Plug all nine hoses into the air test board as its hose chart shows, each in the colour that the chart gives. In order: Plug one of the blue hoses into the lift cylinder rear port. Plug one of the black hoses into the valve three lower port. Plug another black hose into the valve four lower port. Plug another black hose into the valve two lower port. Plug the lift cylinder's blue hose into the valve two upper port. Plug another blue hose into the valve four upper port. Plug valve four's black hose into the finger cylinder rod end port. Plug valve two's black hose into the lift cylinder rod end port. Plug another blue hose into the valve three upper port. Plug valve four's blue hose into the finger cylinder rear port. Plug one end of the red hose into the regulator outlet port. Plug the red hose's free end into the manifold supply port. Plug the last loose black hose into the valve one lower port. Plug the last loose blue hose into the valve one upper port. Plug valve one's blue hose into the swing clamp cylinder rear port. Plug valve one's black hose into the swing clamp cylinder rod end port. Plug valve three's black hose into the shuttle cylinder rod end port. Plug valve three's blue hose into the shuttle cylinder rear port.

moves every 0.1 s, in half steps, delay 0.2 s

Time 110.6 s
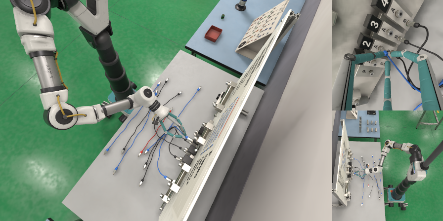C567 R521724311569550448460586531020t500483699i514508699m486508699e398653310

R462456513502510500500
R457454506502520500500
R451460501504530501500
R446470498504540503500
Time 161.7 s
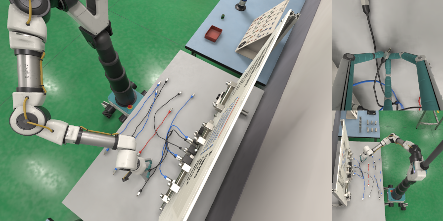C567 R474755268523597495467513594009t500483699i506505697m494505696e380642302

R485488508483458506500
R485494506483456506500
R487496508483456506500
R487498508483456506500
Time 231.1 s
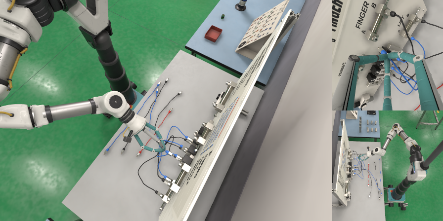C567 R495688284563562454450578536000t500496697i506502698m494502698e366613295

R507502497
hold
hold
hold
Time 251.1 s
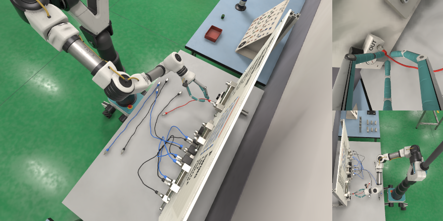C567 R557727367568556453454583532019t500485700i514508700m486508700e449651341

R463474517504518501500
R460484514508528501500
R458494510510538501500
R457500506510544501500
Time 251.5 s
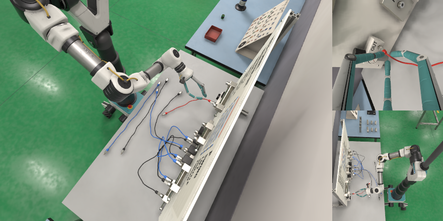C567 R552723369565557450455582536019t500485700i514508700m486508700e449651340

R455504504510546503500
R455506504512548504500e506526545
R457506504512548504500e506522543
R457506504512548504500
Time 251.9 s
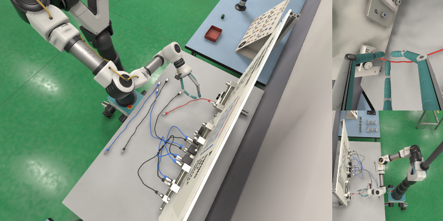C567 R544723369551561440465579550019t500485700i514508700m486508700e449656345

R457508502512548504500
R458512500512548504500
R460516498512548502500
R460522496510546503500
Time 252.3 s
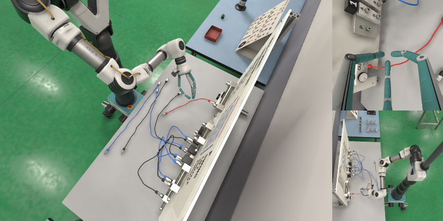C567 R536725369533567433479574564019t500485700i514508700m486508700e449660352

R462528495510546503500
R463530493512546504500
R463534491512548502500
R463532491512548502500
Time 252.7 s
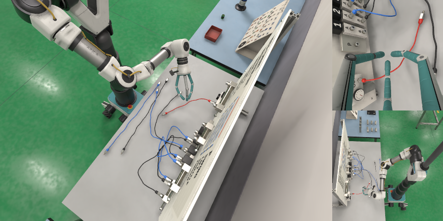C567 R528729367513572431496569572019t500485700i514508700m486508700e449664359

R463534491512548502500
R463534489512546504500
R463534489512546504500
R463534489512546502500
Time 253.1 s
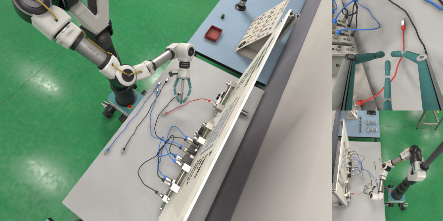C567 R521736366494576436516564575019t500485700i514508700m486508700e448667364

R463532489512546502500
R465532489512542502500
R473524492508534501500
R480518495506524501500
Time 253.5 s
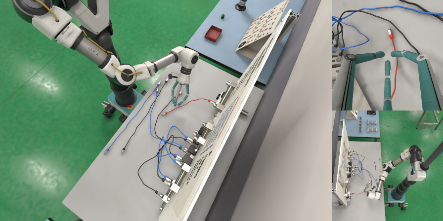C567 R513742364477580445534559573019t500485700i514508700m486508700e447669367

hold
R494502501502506500500
hold
hold
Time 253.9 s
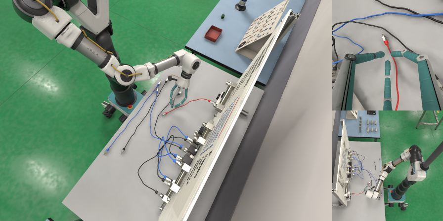C567 R510745363470582452543557570019t500485700i514508700m486508700e447670368

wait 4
R500496500
hold
hold
R500498502
hold
hold
R494506497498504502500
R489514490496508501500
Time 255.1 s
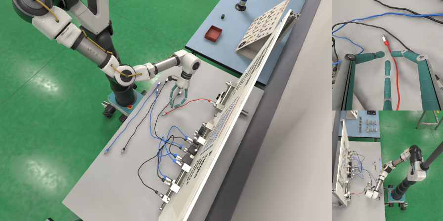C567 R510745363470582452544557570019t500485700i514508700m486508700e447670368

R482526481495514503500
R479534477493516503500
R477538475493518505500
R479538477493516503500
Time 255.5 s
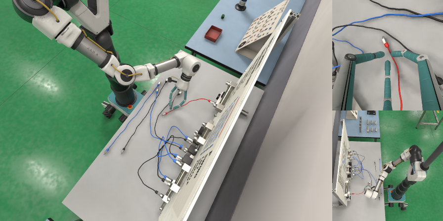C567 R508748361466581452546559566019t500485700i514508700m486508700e447670369

R484532484496512501500
R491524493
R496514497
R498508502t500503500i497498500m503498500
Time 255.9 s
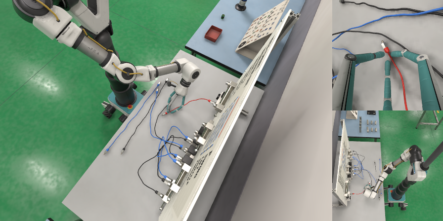C567 R504754357461579453551562560019t500485700i514508700m486508700e447670372

R500504502500500500500t500505500i495497500m505497500
R498506502t500505500m505498500
Rt500503499i496499499m504499499
R498506502t500507497i492496496m508496496
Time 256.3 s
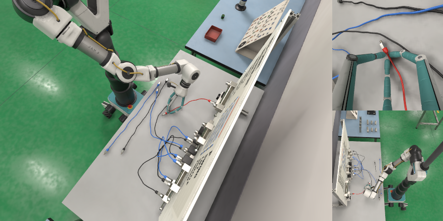C567 R504755357460579453551562560011t500487700i510505700m490505700e448670372

Rt500509497i491496496m509495496
Ri492496497
Rm506497498
hold
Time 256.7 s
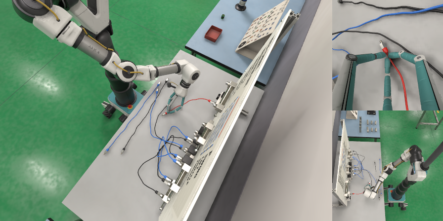C567 R504755357460578452551562560006t500487699i507503698m494503698e448670373

hold
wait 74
R500498502
R500494502500500500500t500507498i495498498m504498499
R501496504495500505500t500503500i499501500m500501501
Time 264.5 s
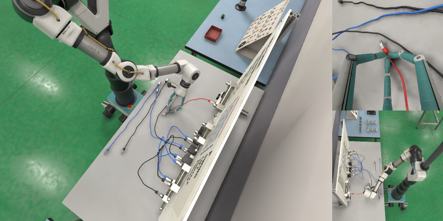C567 R504755357460578452551562560006t500487699i507503698m494503698e448670373

R503496507489500508500t500496501i502503501m497503501
R503498507489500508500i503503501m496503501
R501500506t500500501i500501501m499501501
R500502502t500504499i494497498m506497498
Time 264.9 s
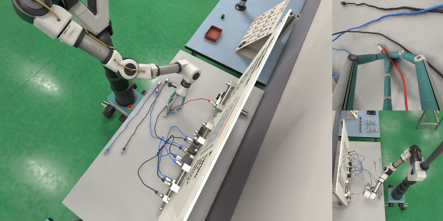C567 R504755357458576450549565558007t500490699i509505699m492504699e450668376

R500504502t500501500i498499500m501500500
Rt500504499i494497498m505497498
R500502502t500499501i500501501m499501501
R498502502
